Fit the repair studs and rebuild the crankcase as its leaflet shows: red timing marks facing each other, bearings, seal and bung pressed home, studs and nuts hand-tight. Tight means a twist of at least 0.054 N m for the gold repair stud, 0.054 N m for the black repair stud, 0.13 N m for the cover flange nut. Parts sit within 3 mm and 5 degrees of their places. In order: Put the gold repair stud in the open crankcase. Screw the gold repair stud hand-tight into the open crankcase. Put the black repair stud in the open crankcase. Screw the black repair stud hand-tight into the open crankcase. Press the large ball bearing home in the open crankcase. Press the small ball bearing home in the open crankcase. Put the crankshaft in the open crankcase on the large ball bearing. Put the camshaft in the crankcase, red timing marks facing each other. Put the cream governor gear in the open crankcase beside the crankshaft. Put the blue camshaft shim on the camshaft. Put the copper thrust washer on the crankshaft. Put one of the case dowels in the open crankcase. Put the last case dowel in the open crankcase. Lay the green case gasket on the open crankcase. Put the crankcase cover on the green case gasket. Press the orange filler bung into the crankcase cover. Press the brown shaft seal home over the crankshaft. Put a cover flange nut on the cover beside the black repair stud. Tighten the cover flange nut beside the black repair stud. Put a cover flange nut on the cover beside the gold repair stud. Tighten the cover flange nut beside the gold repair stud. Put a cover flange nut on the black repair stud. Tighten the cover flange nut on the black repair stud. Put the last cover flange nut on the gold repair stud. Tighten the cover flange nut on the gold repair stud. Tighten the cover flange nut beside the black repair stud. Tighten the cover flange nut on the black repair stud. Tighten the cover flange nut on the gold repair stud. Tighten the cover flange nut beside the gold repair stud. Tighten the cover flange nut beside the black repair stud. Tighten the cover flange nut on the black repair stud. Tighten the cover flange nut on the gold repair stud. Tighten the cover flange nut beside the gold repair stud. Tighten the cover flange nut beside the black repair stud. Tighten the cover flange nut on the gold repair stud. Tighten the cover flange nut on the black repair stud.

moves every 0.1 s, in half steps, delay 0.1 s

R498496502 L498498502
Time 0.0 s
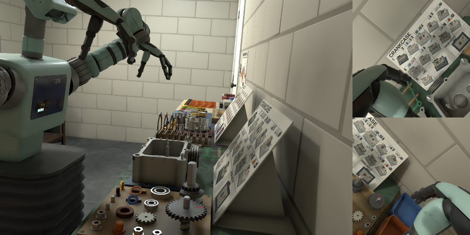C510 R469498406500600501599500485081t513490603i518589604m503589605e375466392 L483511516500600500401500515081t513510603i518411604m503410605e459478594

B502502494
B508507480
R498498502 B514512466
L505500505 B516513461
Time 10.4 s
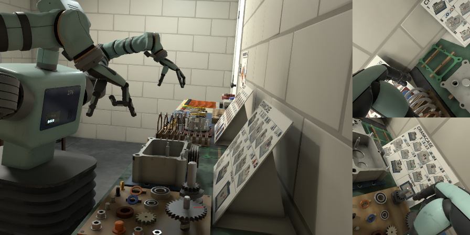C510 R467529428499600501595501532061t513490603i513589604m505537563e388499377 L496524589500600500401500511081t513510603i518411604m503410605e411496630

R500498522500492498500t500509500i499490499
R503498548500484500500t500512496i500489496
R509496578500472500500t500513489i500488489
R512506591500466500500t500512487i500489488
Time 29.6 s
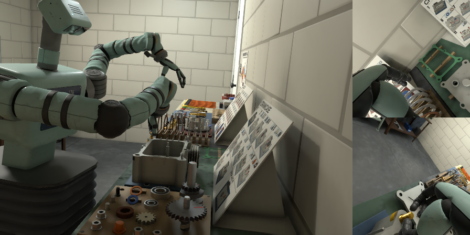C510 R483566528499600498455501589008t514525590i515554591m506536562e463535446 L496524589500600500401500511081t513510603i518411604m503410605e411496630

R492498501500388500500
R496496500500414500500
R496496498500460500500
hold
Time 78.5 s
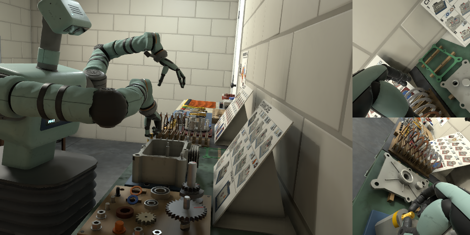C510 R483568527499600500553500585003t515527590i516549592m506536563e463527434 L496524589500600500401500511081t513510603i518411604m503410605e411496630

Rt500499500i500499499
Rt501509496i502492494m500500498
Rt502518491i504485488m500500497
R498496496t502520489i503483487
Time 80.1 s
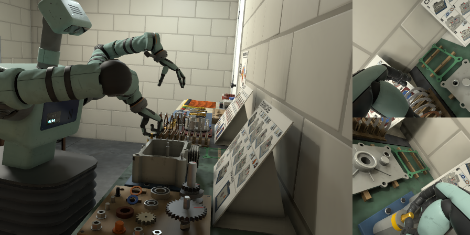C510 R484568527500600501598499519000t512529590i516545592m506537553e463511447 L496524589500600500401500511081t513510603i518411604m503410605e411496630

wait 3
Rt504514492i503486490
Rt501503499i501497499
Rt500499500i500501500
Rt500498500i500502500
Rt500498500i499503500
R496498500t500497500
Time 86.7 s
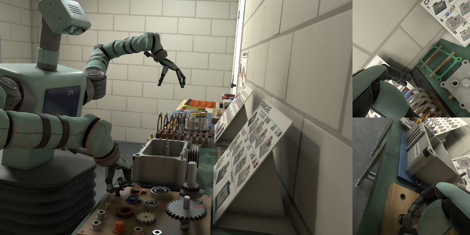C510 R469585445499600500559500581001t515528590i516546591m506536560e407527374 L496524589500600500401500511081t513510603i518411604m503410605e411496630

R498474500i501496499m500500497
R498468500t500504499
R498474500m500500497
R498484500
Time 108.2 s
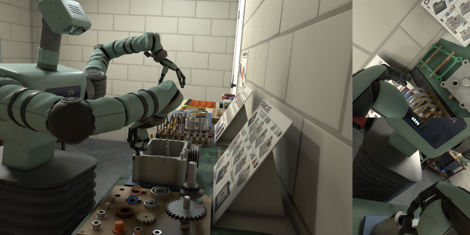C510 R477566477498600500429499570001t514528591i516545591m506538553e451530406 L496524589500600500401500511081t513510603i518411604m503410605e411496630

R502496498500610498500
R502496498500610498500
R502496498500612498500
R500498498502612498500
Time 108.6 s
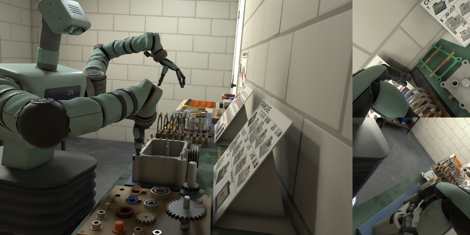C510 R477566477499600499499501600001t515528591i518545592m506538553e441529394 L496524589500600500401500511081t513510603i518411604m503410605e411496630

R498498498502610498500
R498498496502610500500e502464504
R498496496502612500500
R496496498500614500500
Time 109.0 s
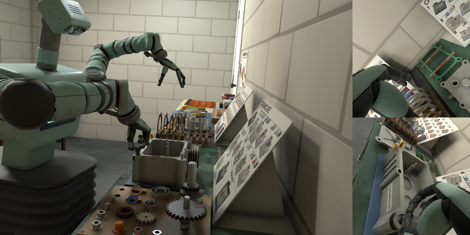C510 R478566476499600500574501567000t515528591i518545592m506538553e437519390 L496524589500600500401500511081t513510603i518411604m503410605e411496630

R496496498500612498500
R496498498500612498500
R494496498498612500500
R494496500496608500500e529392628
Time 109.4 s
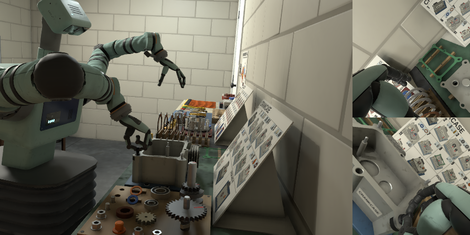C510 R478566476499600502599501487000t515528591i518545592m506538553e448506405 L496524589500600500401500511081t513510603i518411604m503410605e411496630

R492498503496590500500e490352653
R492498501496574500500e452338672
R494494498498568498500e439378665
R496492498500552498500t503508496e456440613
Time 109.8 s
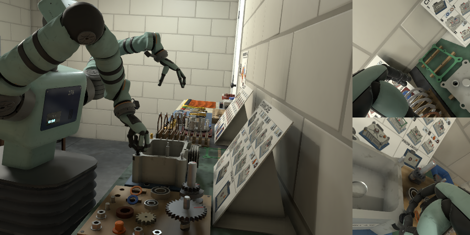C510 R477566476499600501568501426000t515530590i518547592m506538553e447476437 L496524589500600500401500511081t513510603i518411604m503410605e411496630

R498494496500524498500e479478552
hold
Ri500489492
hold
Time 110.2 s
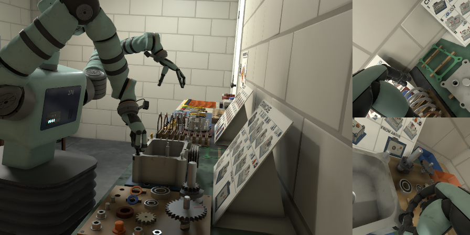C510 R477566476500600501549501413000t515529590i518546593m506538553e441468451 L496524589500600500401500511081t513510603i518411604m503410605e411496630

Rt501505498i500495497
R498496498500498500500t500501500i502500500
R498496498500472500500t500499500i502501500
R500496498500430500500t500499500i501502500
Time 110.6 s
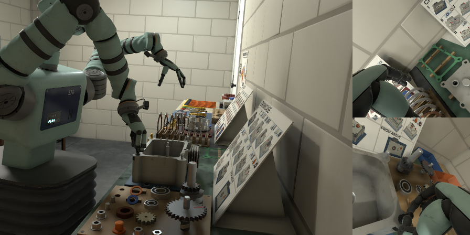C510 R477566475500600500549500413001t516528591i517546593m506538553e441468451 L496524589500600500401500511081t513510603i518411604m503410605e411496630

R502498498500404500500t499498500i500503500
R502498498502394500500t499497499i500503500
R500498500502390500500t499494500i499507499m500499503
R500498500502390500500m500499506
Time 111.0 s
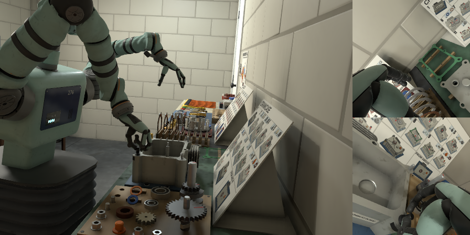C510 R478566476499600500592501461005t515526591i518549593m506538553e441471432 L496524589500600500401500511081t513510603i518411604m503410605e411496630

R498498500502390500500t499498500i498504499m500499507
R498498500502390500500t500502500i498501500
R498498502502402500500m499500504e472520446
R498498500502422500500e481490489
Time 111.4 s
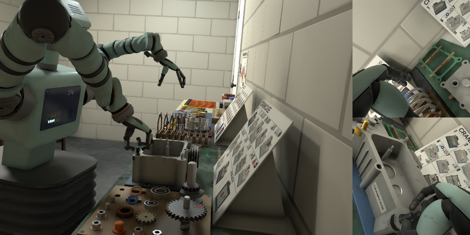C510 R478566476498600499590502543010t515523590i516555592m506536560e436482407 L496524589500600500401500511081t513510603i518411604m503410605e411496630

R498496500502436500500e490486503
R500496502502440498500e502530476
R500498502502430500500e518600441
R498500498502414502500
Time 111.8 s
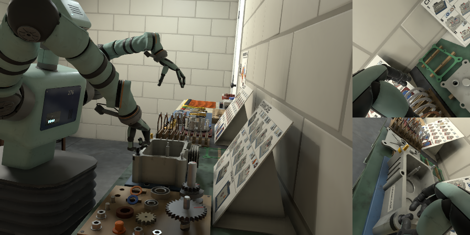C510 R478566477499600499556501583008t515524590i515554592m505536562e434483403 L496524589500600500401500511081t513510603i518411604m503410605e411496630

R496498496502402500500
R496498500502394500500
R494496504500390502500
R492496505500390502500
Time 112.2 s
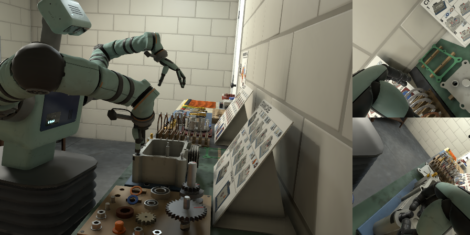C510 R478566476500600499487501599008t515524591i515554592m505536562e441506397 L496524588500600500401500511081t513510603i518411604m503410605e411496630

R494498502500414500500
R496498500500460500500
R498498496498490500500
hold
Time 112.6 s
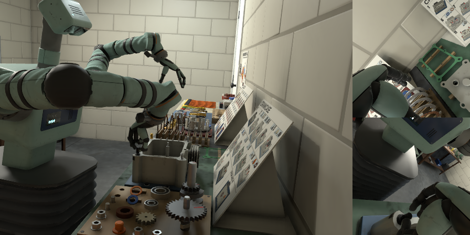C510 R477566477499600500434499575008t515524591i515554592m505536562e450513405 L496524589500600500401500511081t513510603i518411604m503410605e411496630

hold
Rt500504500i500495500
R498498500
Ri500495500
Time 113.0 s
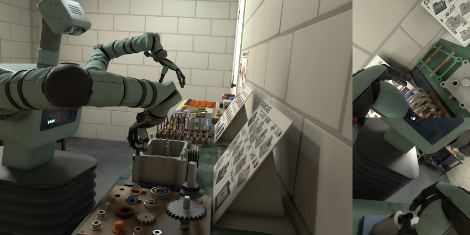C510 R477566477499600499433500575007t515525591i515554592m505536562e450513406 L496524589500600500401500511081t513510603i518411604m503410605e411496630

Rt499498500i500494500
Ri500494500
Ri501494500
Rt500501499i500498498
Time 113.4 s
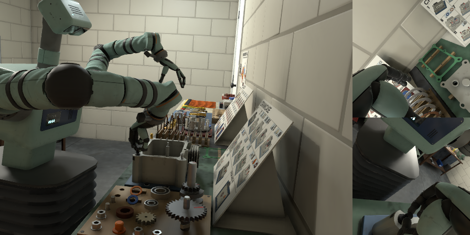C510 R477566477499600499433500575004t515526591i515547592m505536562e450513406 L496524589500600500401500511081t513510603i518411604m503410605e411496630

Rt501505498i501496497m500500499
Rt501509497i501493495m501500497
hold
R498496498500526498500t501508497i502492496m500500497
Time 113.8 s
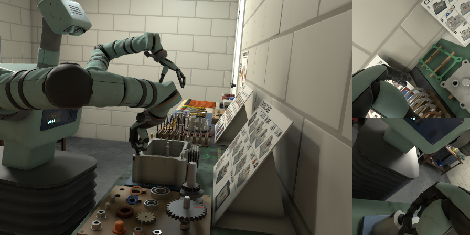C510 R477566477499600499433500575001t515527590i516545591m505536560e450513406 L496524589500600500401500511081t513510603i518411604m503410605e411496630

R498498498500570498500m500500497
R500498496500602500500i501491495
R500498494500612500500t501509496m500500497
R498498496502606498500t502509496i497492495
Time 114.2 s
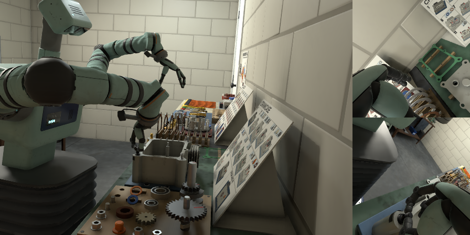C510 R478566477499600498495502600000t513528590i520544592m506536556e441508396 L496524589500600500401500511081t513510603i518411604m503410605e411496630

R498498496502596498500t503509496m500500497e462422495
R500498496502590500500
R500498496500584500500e484414533
R498498496500580500500e496442534
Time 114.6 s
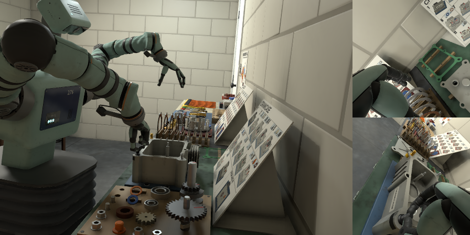C510 R478566476499600500554501584000t515528590i516545592m505536554e435494397 L496524589500600500401500511081t513510603i518411604m503410605e411496630

R496498496500580498500m500501499
R496498496500594498500e523480541
R496498496500606498500
R496498496500610498500
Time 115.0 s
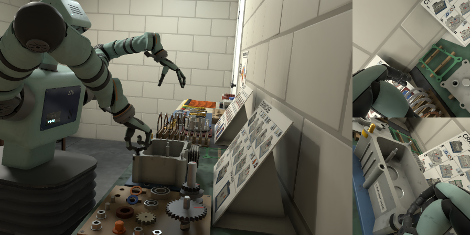C510 R478566476498600501595501531001t515528590i516545592m505537553e437486404 L496524589500600500401500511081t513510603i518411604m503410605e411496630

R494498498500612498500e531442628
R494498498498612498500
R494498498498612500500
R494498500498612500500
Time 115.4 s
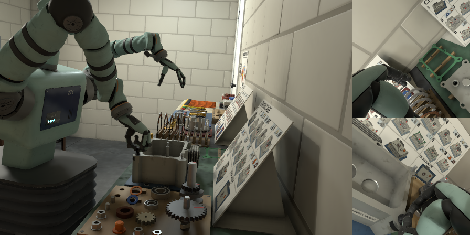C510 R477566475500600502586501449001t515528590i516545592m505537553e443474429 L496524589500600500401500511081t513510603i518411604m503410605e411496630

R494498500498602500500e479468640
R496498502498562498500
R498496502
hold
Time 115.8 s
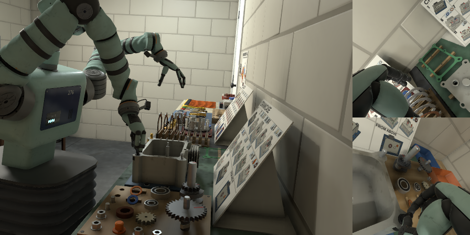C510 R477566475501600500543500410000t515528590i516546592m505537553e440468454 L496524589500600500401500511081t513510603i518411604m503410605e411496630

R500498500500500500500
Rt501506498i502493496
R500498500500498500500t500502499i500498499
R500498500500486500500t500499500i500501500
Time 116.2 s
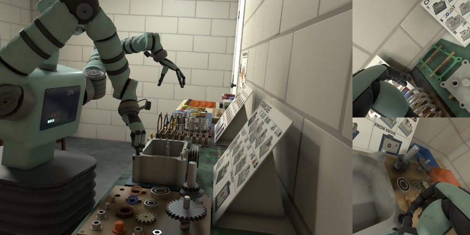C510 R477566475501600500543500410001t515528590i517545592m505537553e440468454 L496524589500600500401500511081t513510603i518411604m503410605e411496630

R500498500500448502500t500498500
R502498498500410502500t500498500i499502500
R500498498500394500500t500497500i499502500
R498498500502390500500t500495500i499507499m500500502
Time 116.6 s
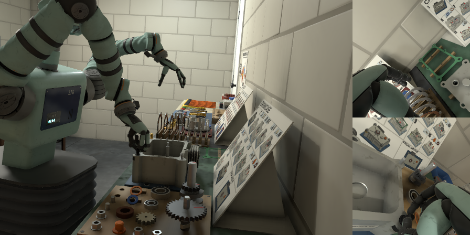C510 R478566476500600500580500440004t515526590i516547593m505537553e440468445 L496524589500600500401500511081t513510603i518411604m503410605e411496630

R498498500502388500500t500495500m500500505
R500498500502388500500t500499500
R500498500502388500500t500502500m500500505e472550386
R498498498502394498500t500503500m500500505
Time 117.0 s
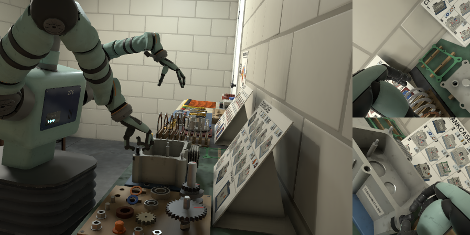C510 R478566476499600500598501521011t514522590i515554592m505537557e439477417 L496524589500600500401500511081t513510603i518411604m503410605e411496630

R498496500502418498500e476502468
R498496500502442500500m500500503
R496498502502452502500
R500496502500454500500e504508494
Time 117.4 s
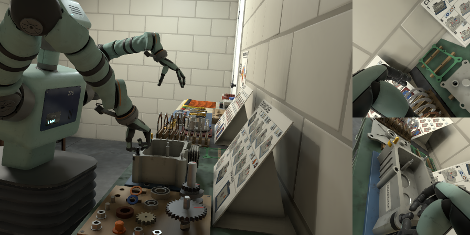C510 R477567476499600500570501571008t515524590i515554592m505537562e433478408 L496524589500600500401500511081t513510603i518411604m503410605e411496630

R502496500500448498500e514580437
R498500496500430500500e520630414
R496498496500414502500t500501500
R494496498502402502500t500501500
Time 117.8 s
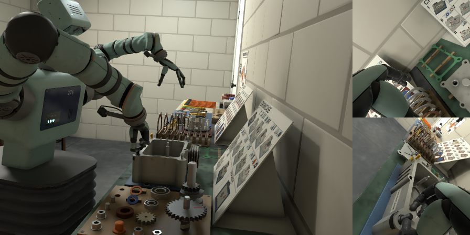C510 R478566476500600499531501595009t515524590i515554592m505537562e435491399 L496524589500600500401500511081t513510603i518411604m503410605e411496630

R492498503502392502500
R492498505500388500500
R494498502500390500500
R496498500500424500500
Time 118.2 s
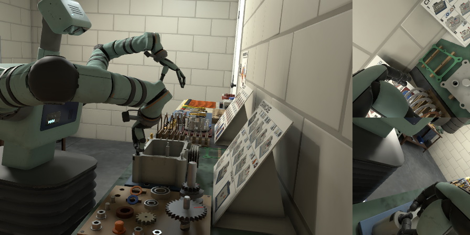C510 R477566477500600500452500588008t515525590i515554592m505537562e445510400 L496524589500600500401500511081t513510603i518411604m503410605e411496630

R498498498500470500500e520518523
hold
R496498496
Rt500501500i500498500
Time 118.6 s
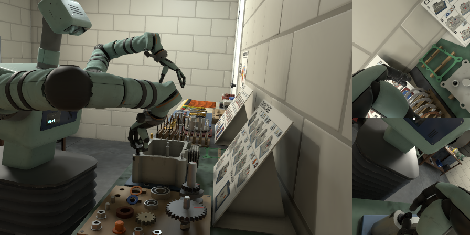C510 R477566477500600500433500574008t515525590i515554592m505537562e450514405 L496524589500600500401500511081t513510603i518411604m503410605e411496630

Rt500504500i500495500
hold
Ri501495500
Rt500498500i501495500
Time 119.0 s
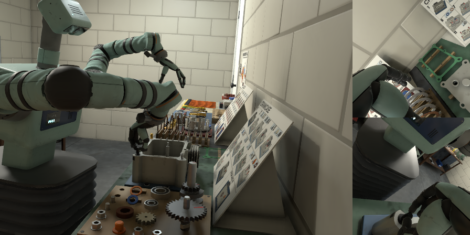C510 R477566477500600500433500575004t515527591i515550592m505537562e450514405 L496524589500600500401500511081t513510603i518411604m503410605e411496630

Ri501495500
Ri501495500
Rt500502499i500499499
Rt500506498i500496497m500500498
